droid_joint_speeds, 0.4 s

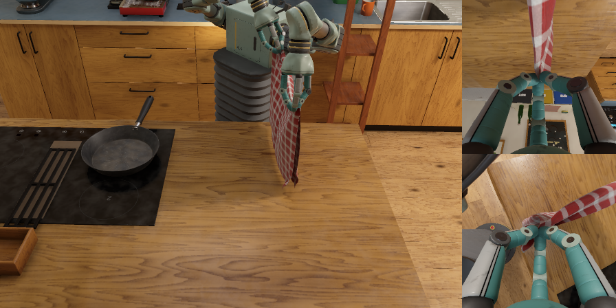R joints 120 -19 -66 77 -96 89 -96, 271 321 351, -7 55 -83, 99 -4 -11, 0, tips 0 -10 146, 4 4 147, -6 6 146. L joints 134 53 -109 48 -138 126 109, 529 606 348, 27 23 -94, -94 29 -20, 0, tips 0 10 147, 4 -5 147, -7 -5 148. Torso joints 369. Camera 1378 1223 980, -55 -57 -62, -72 69 1

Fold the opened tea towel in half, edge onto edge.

[0.00, 0.00, 0.00, 0.00, 0.00, 0.00, 0.00, 0.93, 0.000, 0.000, 0.000, 0.000, 0.000, 0.000, 0.000, 0.000, 0.000, 0.00, 0.00, 0.00, 0.00, 0.00, 0.00, 0.00, 0.92, 0.000, 0.000, 0.000, 0.000, 0.000, 0.000, 0.000, 0.000, 0.000, 0.000]
